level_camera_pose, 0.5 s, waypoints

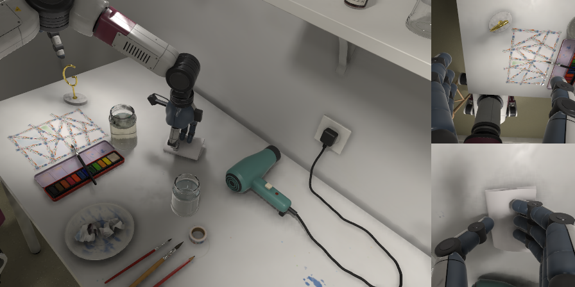R -15 703 744, 1 100 4, 31 -4 95, 25, tips 0 -21 145, 23 20 146, 0 22 147, -23 20 146. L -389 506 875, 0 100 0, 71 0 -70, 126, tips 0 76 145, 23 -74 147, 0 -74 147, -23 -74 147. Camera 1481, 9 68 73, 99 -13 0
R496676436501600504531496595025t500500500i500500500m500500500r500500500 L403627469500600500571500430126t500500500i500500500m500500500r500500500

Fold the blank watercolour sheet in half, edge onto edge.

R496680436509596526531473591026t500499500i500501501r500501500
